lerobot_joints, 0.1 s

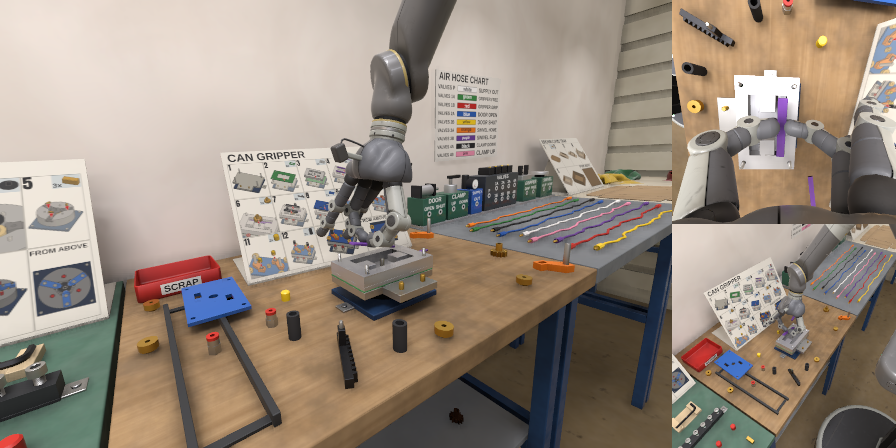R joints 15 40 15 112 2 34 -23, 568 45 92, 3 25 -97, 100 3 4, 5, tips 0 -17 158, 30 105 172, 0 10 160, -30 101 173. Torso joints 880. Base. Camera 153 340 241, 85 -48 -22, -50 -86 -6
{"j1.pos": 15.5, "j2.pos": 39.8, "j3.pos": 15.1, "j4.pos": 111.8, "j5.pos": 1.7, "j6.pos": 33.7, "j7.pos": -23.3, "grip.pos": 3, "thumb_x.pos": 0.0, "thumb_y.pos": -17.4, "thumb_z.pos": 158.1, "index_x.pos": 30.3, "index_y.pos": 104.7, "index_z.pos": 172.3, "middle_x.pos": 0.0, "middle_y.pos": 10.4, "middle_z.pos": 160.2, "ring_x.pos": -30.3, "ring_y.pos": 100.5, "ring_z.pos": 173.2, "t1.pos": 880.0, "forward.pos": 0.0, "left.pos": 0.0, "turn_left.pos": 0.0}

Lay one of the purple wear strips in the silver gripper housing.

{"j1.pos": 15.3, "j2.pos": 40.3, "j3.pos": 15.1, "j4.pos": 111.8, "j5.pos": 1.9, "j6.pos": 33.1, "j7.pos": -23.1, "grip.pos": 0, "thumb_x.pos": 0.0, "thumb_y.pos": -14.4, "thumb_z.pos": 156.7, "index_x.pos": 30.3, "index_y.pos": 109.9, "index_z.pos": 168.3, "middle_x.pos": 0.0, "middle_y.pos": 5.8, "middle_z.pos": 157.9, "ring_x.pos": -30.3, "ring_y.pos": 100.8, "ring_z.pos": 173.1, "t1.pos": 880.0, "forward.pos": 0.0, "left.pos": 0.0, "turn_left.pos": 0.0}
